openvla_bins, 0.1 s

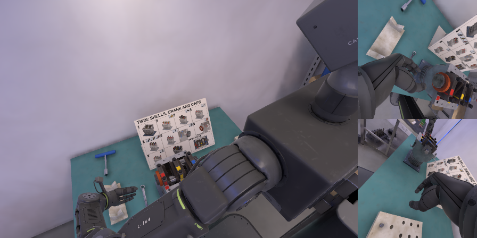R 372 120 982, 4 70 71, -98 17 -11, 13, tips 13 21 104, 13 57 105, 6 36 62, -9 34 55, -18 32 50. L -189 295 811, 90 -10 42, 37 -32 -87, 30, tips 13 -18 105, 17 -61 105, 4 -61 105, -11 -61 102, -23 -63 92. Base. Camera 976, -4 -70 -72

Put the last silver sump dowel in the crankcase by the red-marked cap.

138 136 137 128 129 129 41 128 128 128 128 128 128 128 128 128 128 128 128 128 128 128 128 128 128 128 128 128 97 128 128 128 128 128 128 128 128 128 128 128 128 128 128 128 128 128 128
